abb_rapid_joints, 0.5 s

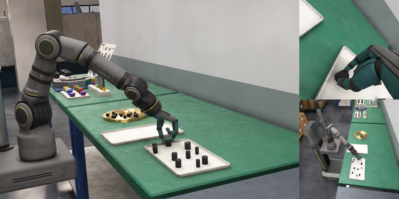R joints 55 19 23 109 22 21 -43, 478 -222 30, 0 0 -100, 98 -17 0, 9, tips 13 22 105, 13 53 106, 6 36 62. Torso joints 476. Base. Camera -62 -1412 441, 37 91 -20, 92 -38 -5
MoveAbsJ [54.7,18.7,22.7,109.2,21.7,21.0,-43.4], vmax, fine, tool0;
g_MoveTo 9.4;
Set_thumb [12.5,22.4,104.5];
Set_index [12.7,52.7,105.8];
Set_middle [5.6,36.1,62.5];
Set_torso [476.0];
Set_base [0.0,0.0,0.0];

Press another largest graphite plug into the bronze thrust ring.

MoveAbsJ [52.7,15.6,21.8,107.7,20.2,25.1,-40.2], vmax, fine, tool0;
g_MoveTo 0.0;
Set_thumb [13.6,31.4,102.5];
Set_index [13.8,44.4,103.6];
Set_middle [5.7,36.2,57.6];
